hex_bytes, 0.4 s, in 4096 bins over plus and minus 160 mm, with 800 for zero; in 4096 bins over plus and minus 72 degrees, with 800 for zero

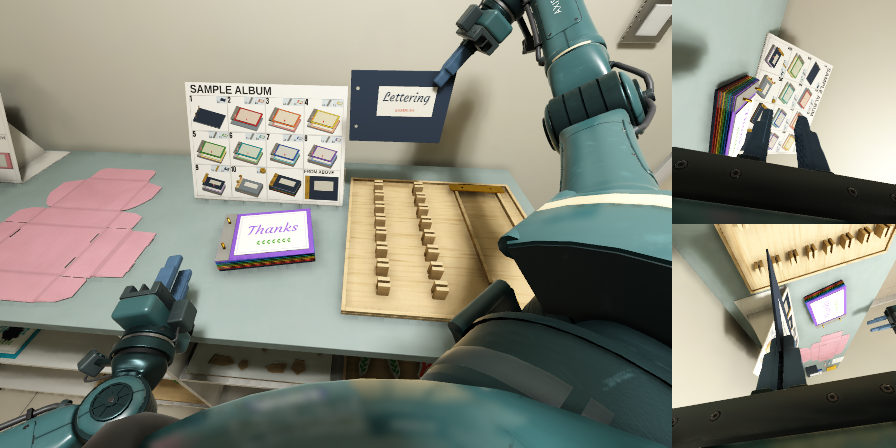R 212 169 599, -57 82 -2, -8 -9 -99, 2. L -264 372 274, -14 9 99, -9 -99 8, 26. Base. Head -36 44. Camera 486, 0 70 72, 100 0 0

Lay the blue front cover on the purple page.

6359B0AE46868038FBFF0800800800800800800C3F800800800800800
